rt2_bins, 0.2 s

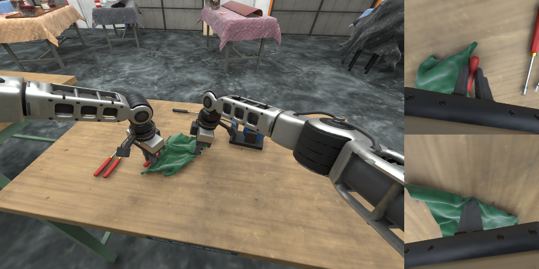R 538 43 866, -6 28 -96, -100 -6 4, 0. L 479 193 877, 4 6 -100, 54 84 7, 13. Base. Camera 122 4 1327, 73 3 -68, 5 -100 0

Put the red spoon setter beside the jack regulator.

0 128 128 128 128 128 128 254 123 127 129 131 127 145 239 128 128 128
